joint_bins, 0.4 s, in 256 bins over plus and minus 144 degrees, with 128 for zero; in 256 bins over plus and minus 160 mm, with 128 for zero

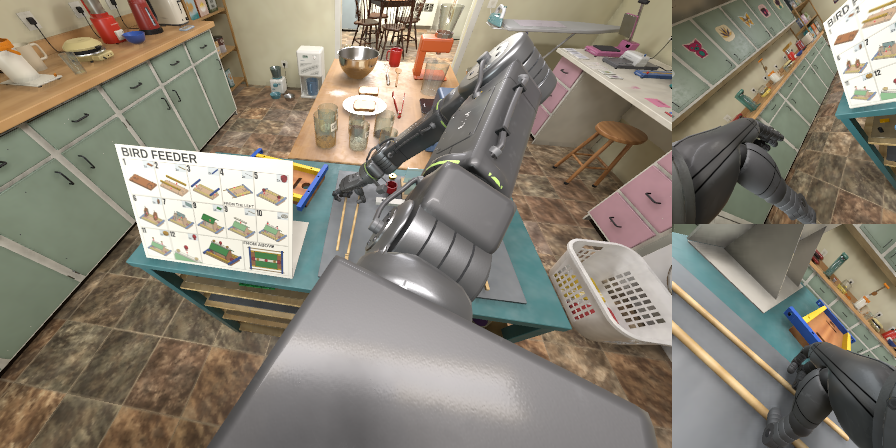R joints 18 108 -73 100 3 21 74, 310 -532 15, 0 -1 -100, 93 37 -1, 32, tips 13 9 91, 13 71 93, 5 36 63, -8 34 56, -18 33 51. L joints 92 62 -96 125 43 -56 64, 532 172 192, 25 -7 -97, -93 25 -26, 81, tips 13 10 103, 18 -89 104, 3 -90 105, -11 -90 102, -24 -88 86. Torso joints 754. Base. Head -60 52. Camera 90 -65 557, 31 -53 -79, -87 -50 0

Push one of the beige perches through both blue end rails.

128 128 128 128 128 128 128 92 128 133 127 128 124 127 128 128 128 128 128 128 128 128 128 128 128 128 128 128 128 128 255 128 128 128 128 128 128 128 128 128 128 128 128 128 128 128 128 128 128 128 128 128
